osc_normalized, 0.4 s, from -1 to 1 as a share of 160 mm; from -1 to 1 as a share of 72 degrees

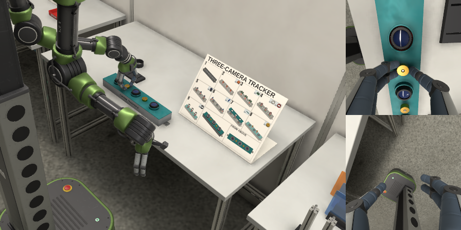R 165 -437 102, 0 0 -100, -80 -60 0, 73, tips 0 -46 145, 12 44 147, -12 45 146. L 470 19 61, 0 0 -100, 99 -13 0, 19, tips 0 19 146, 12 -17 147, -12 -17 146. Base. Camera -489 -1139 1123, 58 51 -63, 71 -70 8

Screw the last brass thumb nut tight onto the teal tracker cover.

[0.000, 0.000, 0.000, 0.000, 0.000, 0.000, -0.15, 0.000, 0.000, 0.000, 0.000, 0.000, 0.000, 0.000, 0.000, 0.000, 0.000, 0.001, 0.004, 0.002, 0.000, 0.619, 0.54, 0.000, 0.043, -0.003, 0.000, -0.034, 0.002, 0.000, -0.034, 0.000, 0.000, 0.000, 0.000]
